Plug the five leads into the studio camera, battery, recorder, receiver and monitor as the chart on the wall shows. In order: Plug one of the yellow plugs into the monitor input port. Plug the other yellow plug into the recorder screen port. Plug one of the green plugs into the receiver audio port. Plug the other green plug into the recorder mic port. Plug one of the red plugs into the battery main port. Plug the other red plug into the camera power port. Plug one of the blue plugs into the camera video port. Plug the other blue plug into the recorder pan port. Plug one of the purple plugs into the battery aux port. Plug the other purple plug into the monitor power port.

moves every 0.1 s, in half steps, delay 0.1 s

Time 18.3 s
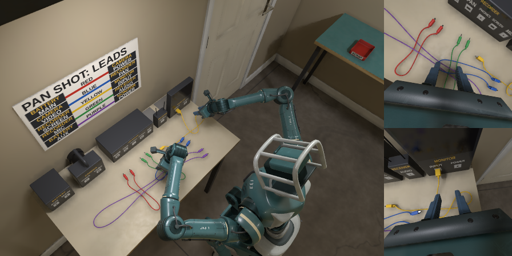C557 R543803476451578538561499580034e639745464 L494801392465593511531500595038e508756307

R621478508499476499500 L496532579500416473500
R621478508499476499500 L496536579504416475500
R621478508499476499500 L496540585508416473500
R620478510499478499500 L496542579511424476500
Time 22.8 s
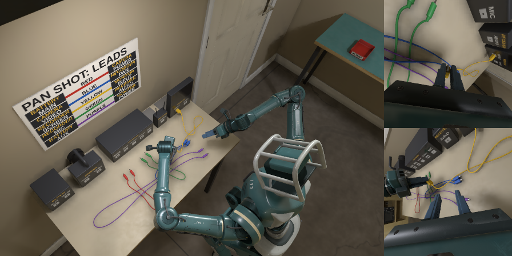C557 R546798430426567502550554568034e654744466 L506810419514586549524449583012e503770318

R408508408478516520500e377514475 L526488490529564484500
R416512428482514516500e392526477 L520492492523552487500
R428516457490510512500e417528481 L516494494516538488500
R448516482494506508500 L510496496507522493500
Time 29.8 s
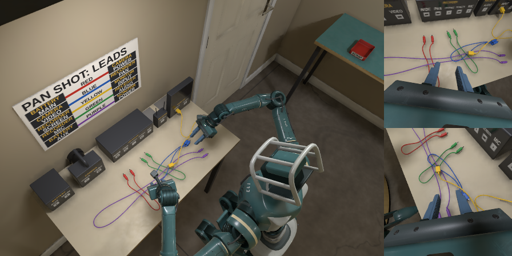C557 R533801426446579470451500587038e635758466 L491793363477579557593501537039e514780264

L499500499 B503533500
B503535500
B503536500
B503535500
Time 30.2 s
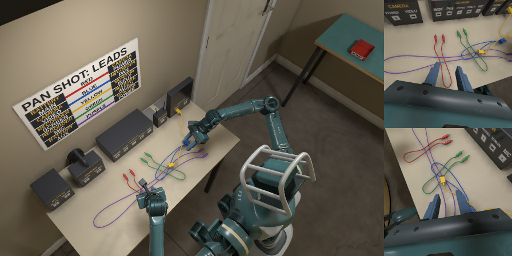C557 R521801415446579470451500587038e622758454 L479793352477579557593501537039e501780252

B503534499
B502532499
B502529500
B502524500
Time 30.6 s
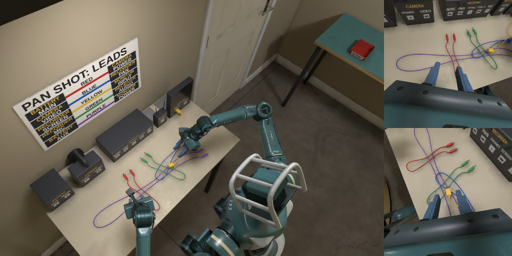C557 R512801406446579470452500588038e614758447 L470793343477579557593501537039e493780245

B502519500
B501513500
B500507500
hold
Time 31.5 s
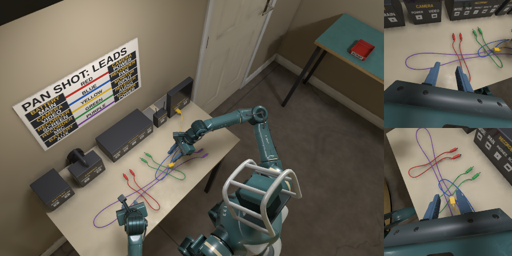C557 R506801401446579470452500587038e608758440 L465793338477579557593501537039e486780239

R504548502
R506562503
R504562504
R504552502
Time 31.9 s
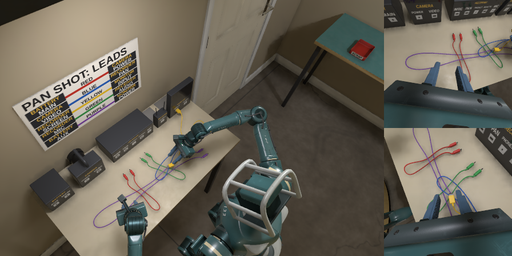C557 R507809402446579470452500588038e608762442 L465793338477579557593501537039e486780239

R504536502
R501520501
R500512500
hold
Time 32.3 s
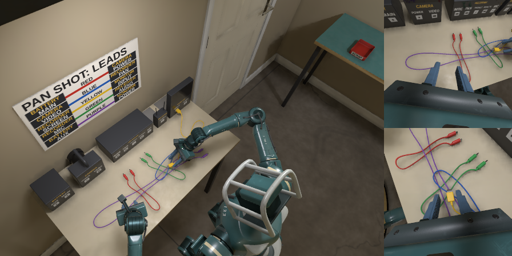C557 R508818402446579470452500588038e608765443 L465793338477579557593501537039e486780239

hold
hold
R497508503499500501496
R496520504498500504500
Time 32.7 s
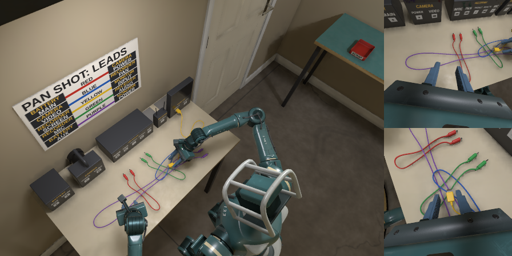C557 R508819402446579470452500587038e608765443 L465793338477579557593501537039e486780239

R496534504
R499540499
R499530499
R501518499500500500466e496498498
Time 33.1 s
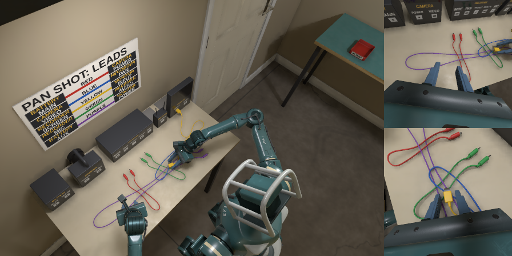C557 R507826402445578470452499587034e607769444 L465793338477579557593501537039e486780239

R500506500e499496499
hold
hold
hold
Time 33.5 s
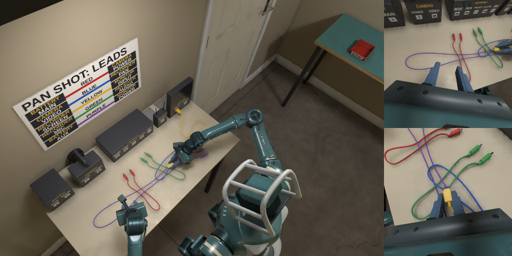C557 R507827402444577470452499587019e607769443 L465793338477579557593501537039e486780239

hold
R500496500
R499476501
R496454504500506500500
R481444518500526500500
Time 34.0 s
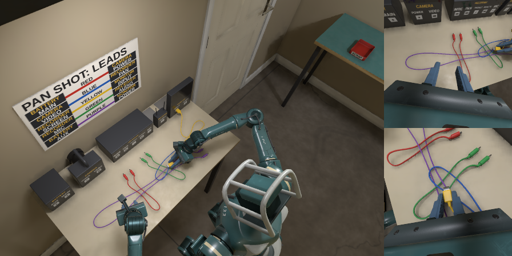C557 R507822403444577471453499588019e607767443 L465793338477579557593501537039e486780239

R465446532500548500500
R454466542501564499500
R450486543501570499500e454434458
R448496544500572500500e441446454
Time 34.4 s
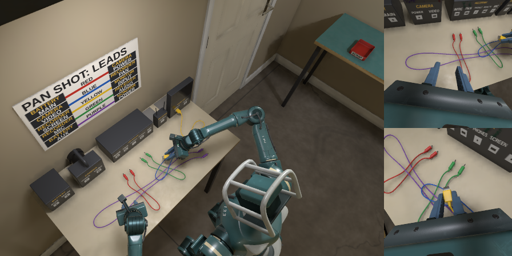C557 R499815409438578492487499599019e604758439 L465793338477579557593501537039e486780239

R448498544500572500500e433460450
R450500546500574500500e427474447
R448500547500572500500e422488444
R442510553499568499500e417510445
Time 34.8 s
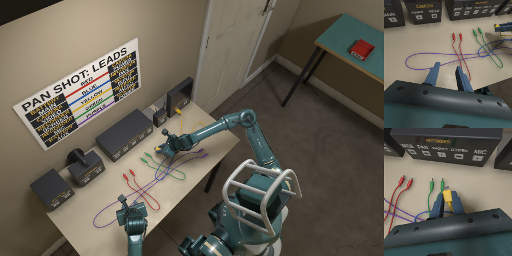C557 R489814419443578525539499592019e590749429 L465793338477579557593501537039e486779239

R440520555499558499500
R447528549500536500500
R459528538501514501500
R472520528500504500500
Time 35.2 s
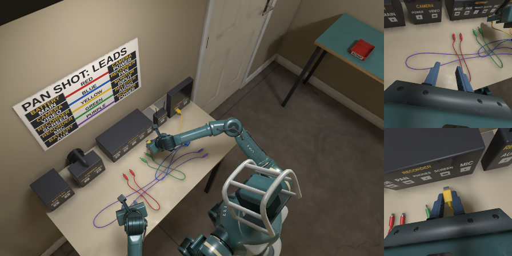C557 R476819430455578542568500573019e572756418 L465793338477579557593501537039e486780239

R481508518
R488502511
R491500508
R494502505
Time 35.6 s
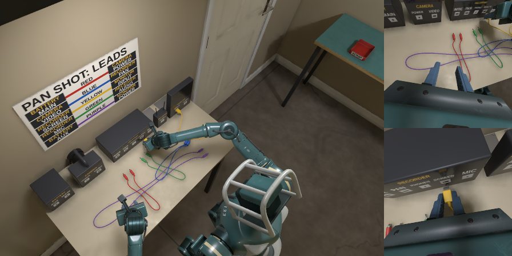C557 R473820433455579542569500573019e570759418 L465793338477579557593501537039e486780239

hold
hold
hold
R496500504
R492500510
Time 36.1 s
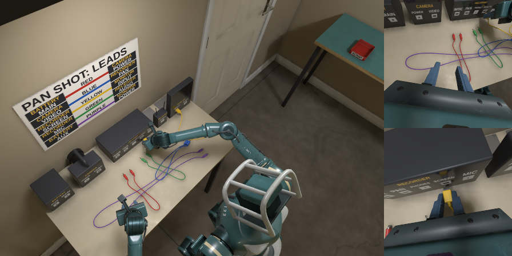C557 R473820434455579542568499573019e570759418 L465793338477579557593501537039e486780239

R492500510
R493500507
R493500507
R493500507
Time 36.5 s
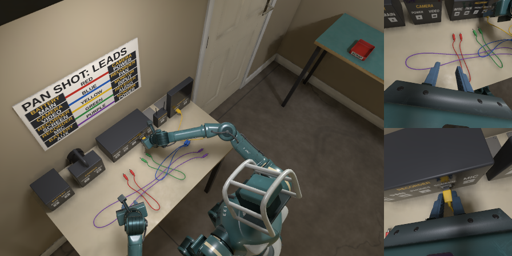C557 R471820436455579542568500573019e569761417 L465793338477579557593501537039e486780239

R494500505
R494498505501500501500
hold
R494498505
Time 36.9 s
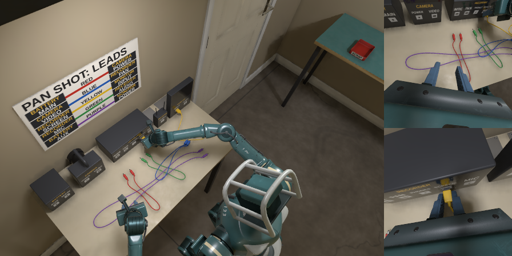C557 R470820436456579542568500573019e568762417 L465793338477579557593501537039e486780239

hold
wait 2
R494498505
R491498508
R488500511
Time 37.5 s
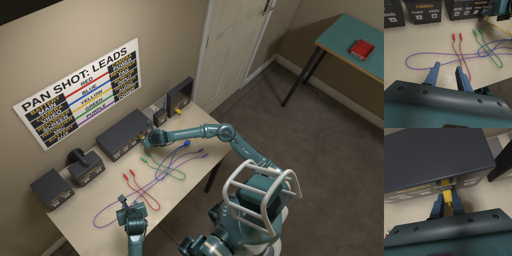C557 R470820436456579542568499573019e568762416 L465793338477579557593501537039e486780239

R485500514
R484500515
hold
hold
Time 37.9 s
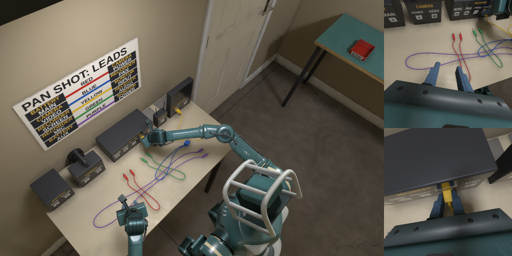C557 R469820437456580542568499573019e567764416 L465793338477579557593501537039e486780239

R494500505
R500500503
R501500501
hold
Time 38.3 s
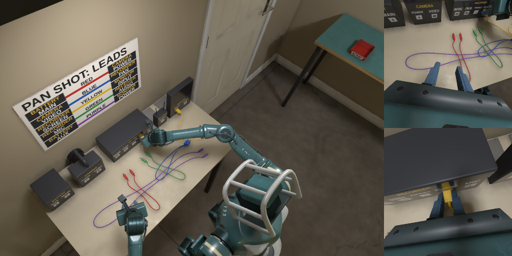C557 R469820437455579542568499573019e567763416 L465793338477579557593501537039e486780239

hold
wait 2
R500500500500500500515
hold
hold
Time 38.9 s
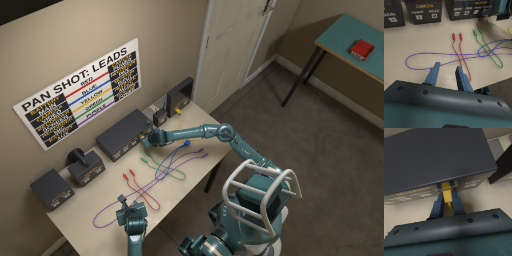C557 R469820437455579542568500573024e567763416 L465793338477579557593501537039e486780239

hold
hold
hold
R506488492
R518468481
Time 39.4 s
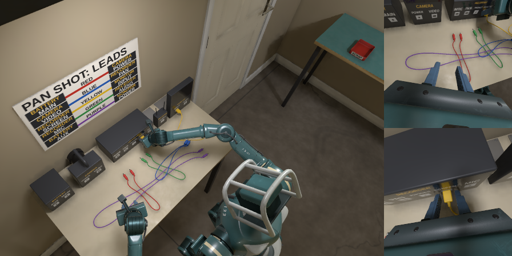C557 R469820437455579542568500573034e567763417 L465793338477579557593501537039e486780239

R534452463500498500500
R551448440500494500500
R543472431500486500504e537446504
R516516437499478499500
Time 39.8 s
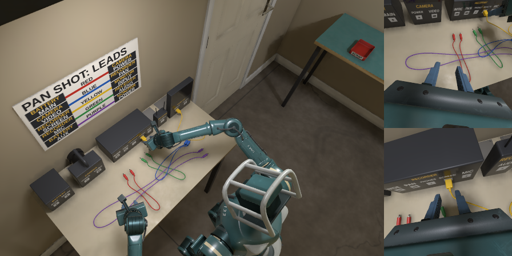C557 R477811427453578541566500575035e574753418 L465793338477579557593501537039e486780239

R495544453499478499500
R489540467500484500500
R492522480500490500500
R496512490500494500500
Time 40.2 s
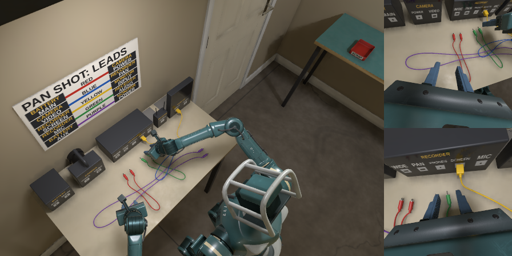C557 R477817418448578534555500584038e575752418 L465793338477579557593501537039e486780239

R499506496500496500500
hold
hold
hold
R501518501500500500488
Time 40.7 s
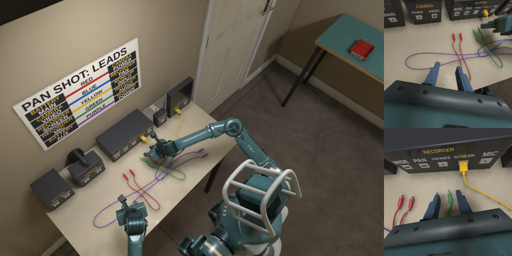C557 R476819417447578533553499585038e574753419 L465793338477579557593501537039e486780239

R503534500
R503546500
R500544500
R499530499500498500500
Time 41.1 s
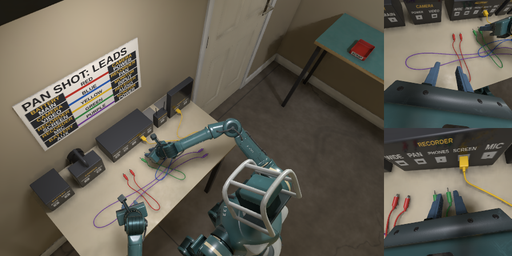C557 R477825417447578533553500585026e573756419 L465793338477579557593501537039e486780239

R500516497500498500474
hold
R500502500
hold
